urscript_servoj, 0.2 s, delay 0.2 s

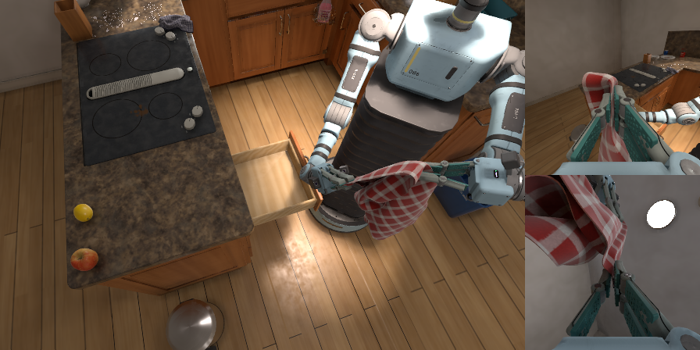R joints 35 -1 50 153 -74 -38, 548 -108 1287, 36 43 83, -54 -63 56, 4. L joints 71 5 74 78 -98 141, 523 24 1420, 16 -95 -26, -99 -15 -7, 3. Torso joints 503. Camera 923 -159 1970, -39 -20 -90, -45 89 0
servoj([0.6079, -0.0114, 0.8694, 2.6738, -1.2853, -0.6624]) # right
rq_move(246) # right
servoj([1.2335, 0.0806, 1.2960, 1.3600, -1.7103, 2.4574]) # left
rq_move(248) # left
set_torso([0.503])

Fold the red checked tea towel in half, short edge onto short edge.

servoj([0.6097, -0.0114, 0.8650, 2.6740, -1.2873, -0.6634]) # right
rq_move(237) # right
servoj([1.2330, 0.0819, 1.2966, 1.3632, -1.7089, 2.4568]) # left
rq_move(255) # left
